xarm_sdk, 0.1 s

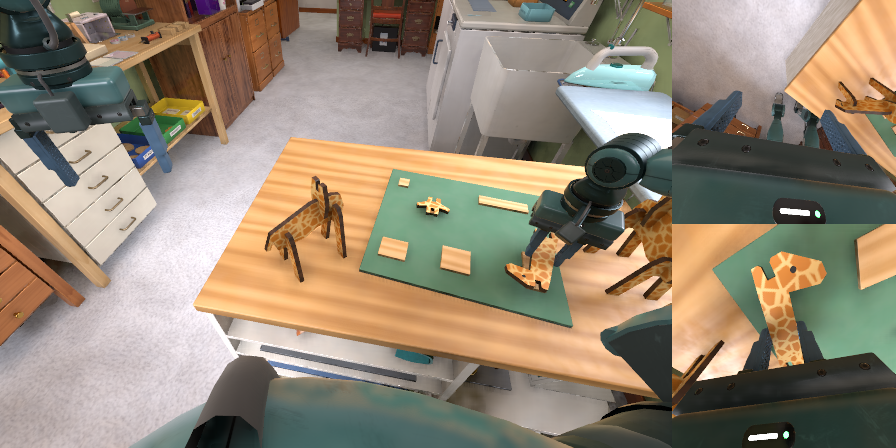R 345 -483 901, 4 -4 -100, 71 70 0, 36. L 513 181 1096, 0 0 -100, 0 -100 0, 110. Base. Camera 107 -21 1336, 68 -18 -72, -25 -97 0
right.set_servo_cartesian([344.8, -482.7, 901.3, -180.0, 3.0, 134.4])
right.set_gripper_position(275)
left.set_servo_cartesian([513.0, 181.5, 1095.6, 180.0, 0.0, 0.1])
left.set_gripper_position(850)
base.move(0.0, 0.0, 0.0)

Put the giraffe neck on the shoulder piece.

right.set_servo_cartesian([348.8, -478.8, 907.3, -181.1, 2.9, 133.4])
right.set_gripper_position(0)
base.move(-0.3, 0.0, 0.0)
